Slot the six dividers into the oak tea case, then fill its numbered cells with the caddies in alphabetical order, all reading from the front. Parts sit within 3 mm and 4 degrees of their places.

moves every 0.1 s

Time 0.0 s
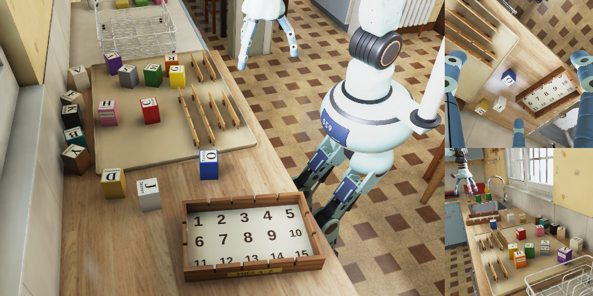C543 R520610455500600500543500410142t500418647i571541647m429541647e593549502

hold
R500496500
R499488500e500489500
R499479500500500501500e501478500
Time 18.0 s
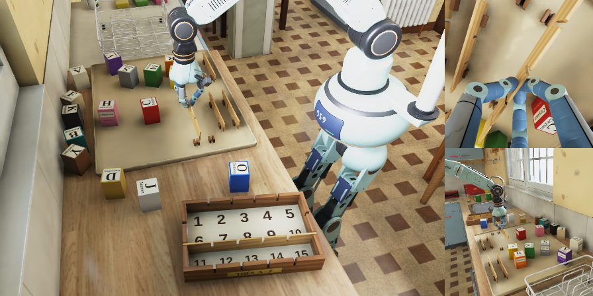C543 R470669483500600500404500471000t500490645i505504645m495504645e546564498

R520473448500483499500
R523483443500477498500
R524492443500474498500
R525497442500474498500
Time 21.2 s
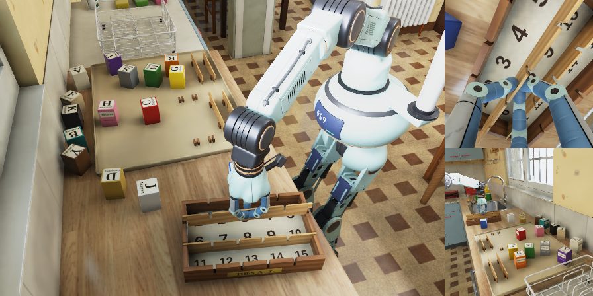C543 R512674381504600502511501401000t500490645i505504645m495504645e560588447

R500506500
R498505500
R497504499
R498505500
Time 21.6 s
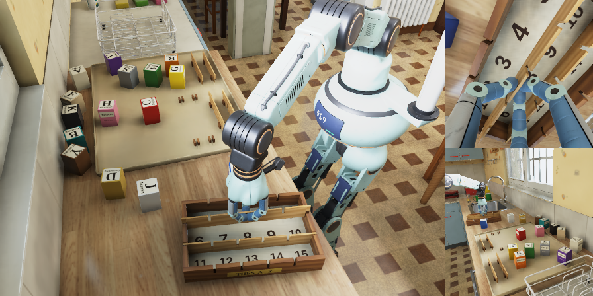C543 R512676381504600502511501401000t500490645i505504645m495504645e560590447

R499506500
R500506500
R500506500500500501500
R501506500500500502500
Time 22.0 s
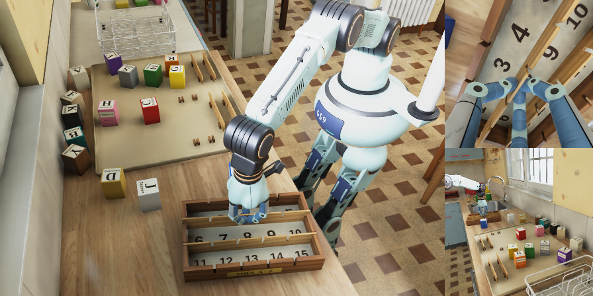C543 R512679381503600502511501401000t500490645i505504645m495504645e560591447

R502506500500500503500
R502506500
R502505500500500501500
R501505499
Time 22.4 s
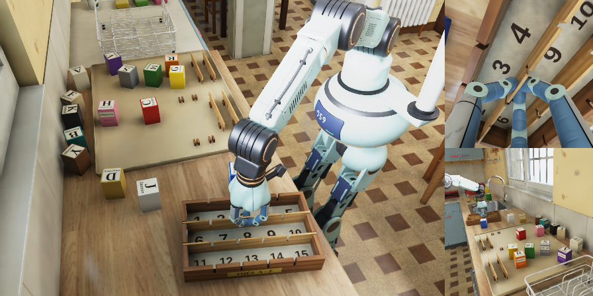C543 R512681381500600502511502401000t500490645i504504645m495504645e561590446

hold
hold
R501500500t500524484i472483474m528483475
R501499500t500511494i486491491m514492491
R501498499t500499500i501500500m499500500
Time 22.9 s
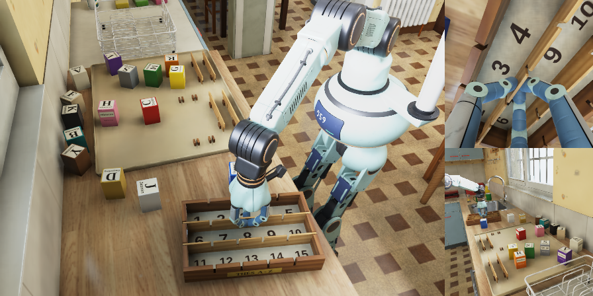C543 R512681381500600502511502401000t500490645i504504645m495504645e561590446

R501496499
R501493499t500498499i502501499m498501499
R500490498t500497499i503502499m497502499
R500487498t500490499i511506500m490505500
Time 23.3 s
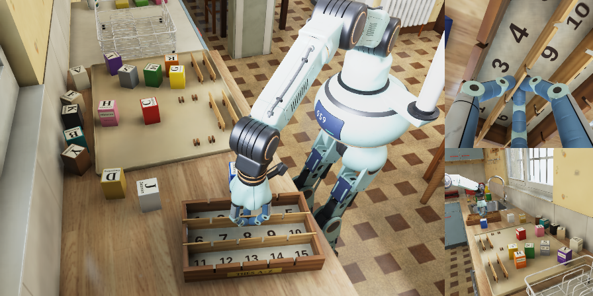C543 R513679380500600502511502401006t500486646i507505645m492505645e561589446

R500484500t500488500m490505501
R499483504t500493501i509504502m492504502
R498484510t500499501
R496487526500504500500t500502501m498501501
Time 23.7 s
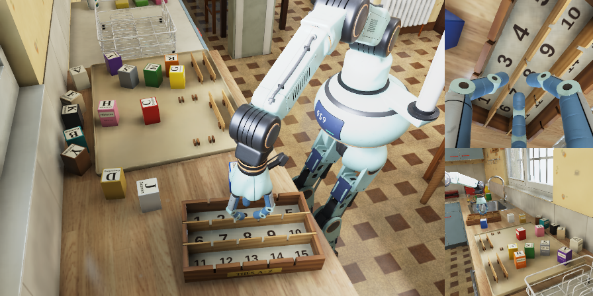C543 R512672382500600502511502401028t500476646i518511647m482510646e562585449

R493490542500508500500t500504500i499499500m501499500
R491494555500515500500t500503499i495497498m504497498
R489498560500521500500t500511495i484491492m515491492
R489500562500524500500t500504499i495497498m505497498
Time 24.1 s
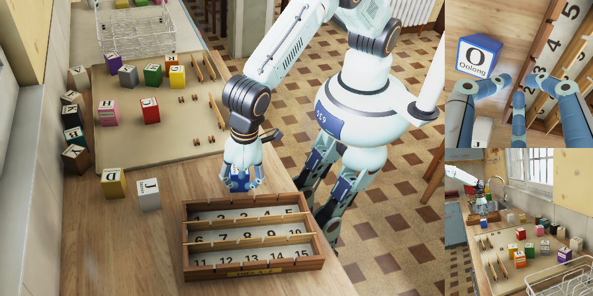C543 R508669404500600501489501401016t500482645i513507644m487507644e562570462

R490499560500525500500t500509496i489494494m511494494
R491498559500525500500t500496503i508505504m492505504
R491498558501525500500
R490498559501525500500m491505505
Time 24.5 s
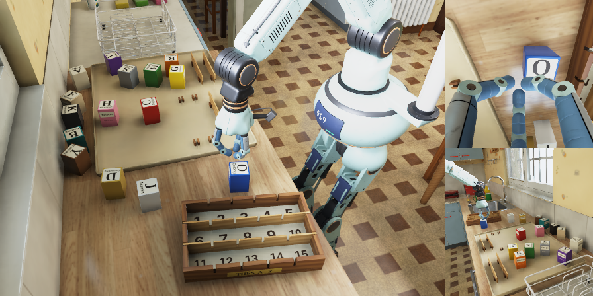C543 R504669430500600500454500411015t500483646i512507645m487507644e562559476

R488499559501525500500
R487500559500525500500
R487500560500525500500
R487500561501525500500
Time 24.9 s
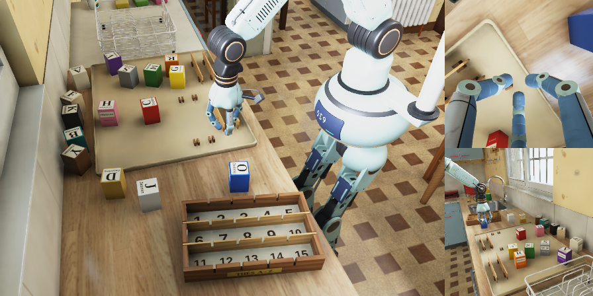C543 R499668456500600499424500435022t500481647i516510646m483509647e561554488

R488499561501524500500
R489501562501524500500
R490503560501521500500
R490507551501514500500
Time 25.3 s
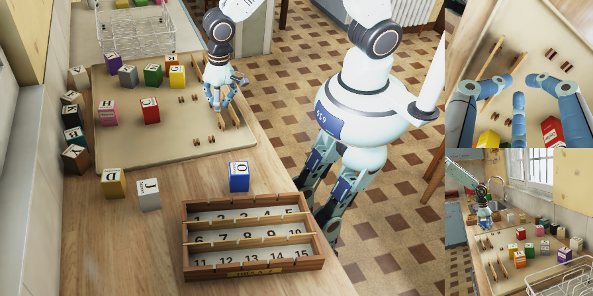C543 R495669479500600500408500462022t500481647i516510646m483509647e560552499

R492511540501508500500
R495515524
R497515511
R499509503
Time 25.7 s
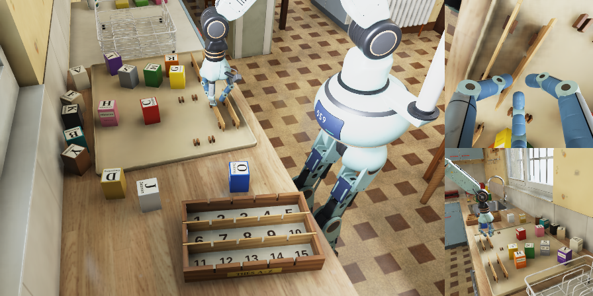C543 R492674494500600500404500472022t500481647i516510646m483509647e556554504

hold
hold
R499508499
R499516498
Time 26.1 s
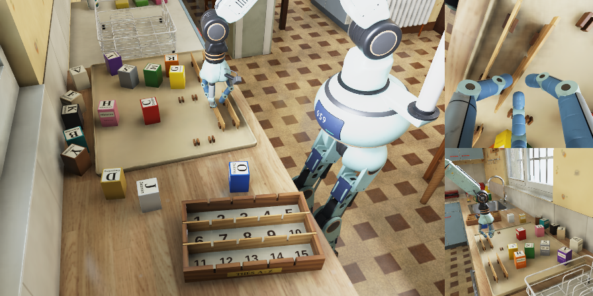C543 R492676494500600500404500472022t500481647i516510646m483509647e555555503

R499516498
R500511499
hold
hold
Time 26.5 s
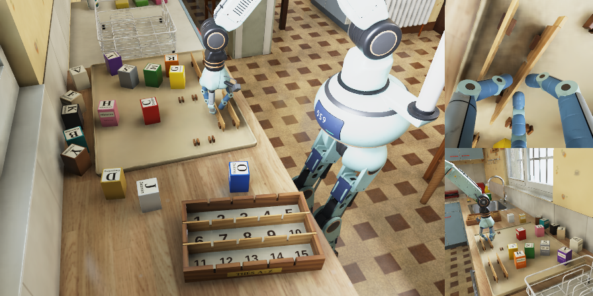C543 R491681494500600500404500472022t500481647i516510646m483509647e552557503

R500500500
hold
Rt500505500i497498500m505498500
hold
Rt500505500i497498500m505497500
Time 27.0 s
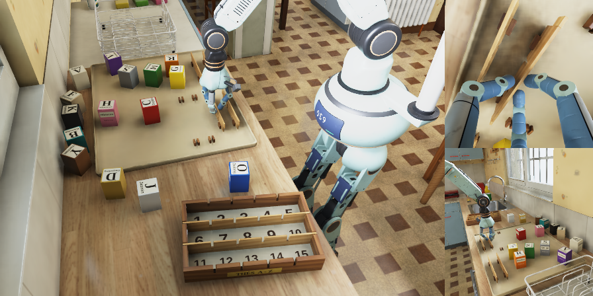C543 R491681494500600500404500472014t500486647i514508646m487508647e552557503

Rt500505500i497498500m505497500
Rt500505500i497498500m505497500
Rt500505500i496498501m505497500
Rt500500499i496498500m500499499
